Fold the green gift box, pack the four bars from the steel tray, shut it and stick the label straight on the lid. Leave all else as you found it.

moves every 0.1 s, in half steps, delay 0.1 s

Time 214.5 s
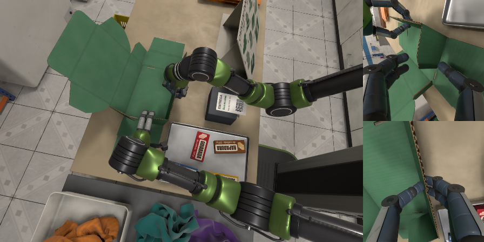C569 R503665343495600502593505465000t500494644i512506646m488509645e599649329 L480659307511555583492583445054t500536645i512465646m488465647e555630242

R500490500 L488492437497490500500
R502488499 L491494434496492501500
R502488499 L494498429496492501500
R502488499 L495502427496492501500
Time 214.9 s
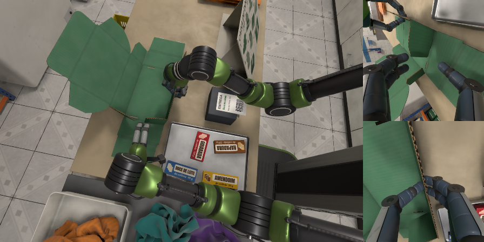C569 R502664343495600502593505465000t500494645i512506646m488509645e598648329 L477658296506557582496582443054t500536645i512465646m488465647e555632237

R500488500 L498504425494492500500
R500486500 L500504426494494500500
R500486500 L500504426494494500500
R500486500t500519490m500479488 L501508431494494500500
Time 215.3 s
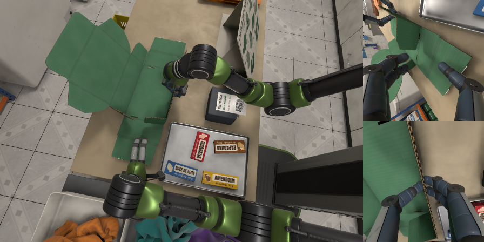C569 R502662343496600501593505465000t500493645i512506646m488509645e597648329 L476659282502559580498580441054t500536645i512465646m488465647e557635231

R500488500 L501520452
R498488501 L502532477
R498488501 L502540493
R498488504 L504542499
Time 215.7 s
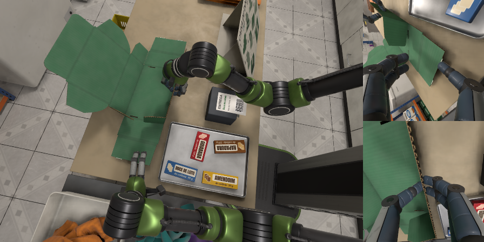C569 R502660343495600502593505465000t500493645i512506646m488509645e596647329 L476662273500561579500579439054t500536645i512465646m488465647e558637227

L504530499
R501494502
hold
L503498500
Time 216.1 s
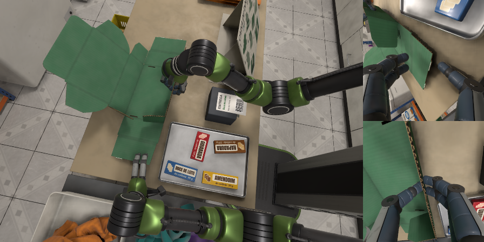C569 R501658343496600501594505465000t500493645i512506646m488509645e595646329 L476668273500561579500579439054t500536645i512465646m488465647e560638227

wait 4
L501496502
hold
hold
L503498500
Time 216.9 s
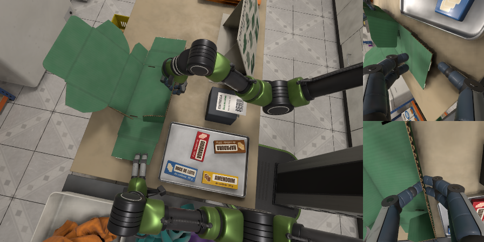C569 R501658343496600502593505465000t500493645i512506646m488509645e595646329 L476668273500561579500579439054t500536645i512465646m488465647e560638227

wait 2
L505498509
L509498516
L510498523
L508500525
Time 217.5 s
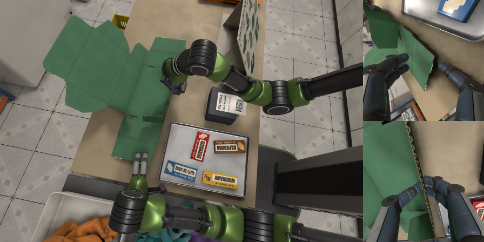C569 R501658343496600502593505465000t500493645i512506646m488509645e595646329 L476668275500561579500579439054t500536645i512465646m488465647e560638227

L504498526
L502498527
L501496526
L501498526
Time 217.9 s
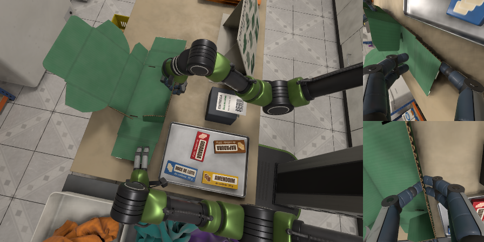C569 R501658343496600502593505465000t500493645i512506646m488509645e595646329 L477668279500561579500579439054t500536645i512465646m488465647e560638229

L501498526
L501500528
L502498527
L501498526
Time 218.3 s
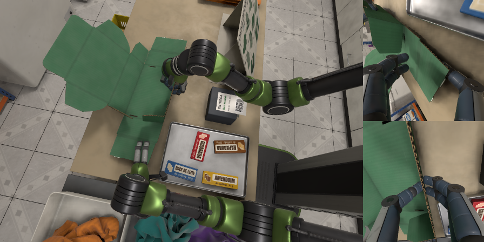C569 R501658343496600502593505465000t500493645i512506646m488509645e595646329 L477668284500561579500579439054t500536645i512465646m488465647e559637232

L502496517
hold
hold
L503498500t500499500
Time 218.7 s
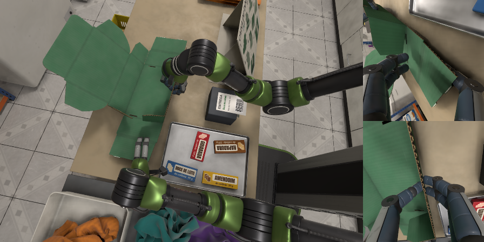C569 R501658343495600501593505465000t500493645i512506646m488509645e595646329 L477668287500561579500579439054t500536645i512465646m488465647e559637233

hold
R502500499
R503510500 Lt500499501
R504520499
R506526500
R504528502t500520489m500480489
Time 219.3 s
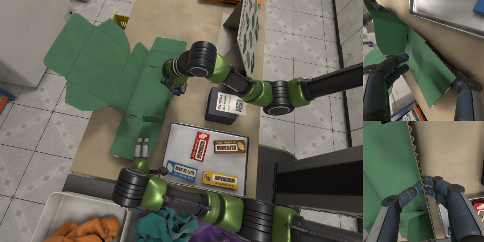C569 R501661343495600501593505465000t500493645i512506646m488509645e596647329 L477668287500561579500579439053t500535646i512465646m488465647e559637233

R500530503
R498528501
R498518501 Lt500500499
hold
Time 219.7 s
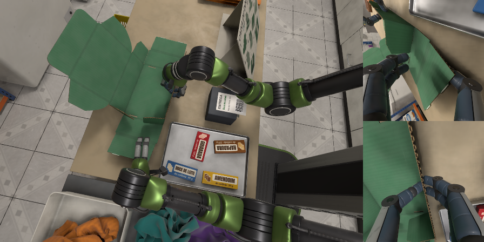C569 R501665343495600502593505465000t500494644i512506646m488509645e598648329 L477668287500561579500579439053t500535646i512465646m488465647e559637233

hold
hold
L497486503503500500500t500501500
L495474504506500500500
L493466504507502502500
